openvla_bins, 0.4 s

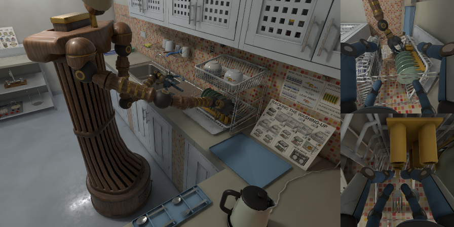R 495 -27 1614, 72 19 67, -7 -94 34, 32, tips 0 -26 179, 25 0 179, 0 26 179, -26 0 179. L 66 -228 1775, 68 47 -56, -56 83 2, 129, tips 0 74 179, 74 0 179, 0 -75 179, -74 0 179. Base. Camera 980, 0 -84 -54

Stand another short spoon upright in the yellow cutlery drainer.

119 131 123 128 128 128 42 128 128 128 128 128 128 128 128 128 128 128 128 128 128 128 128 128 128 170 128 128 128 128 128 128 128 128 128 128 128 128 128 128 128
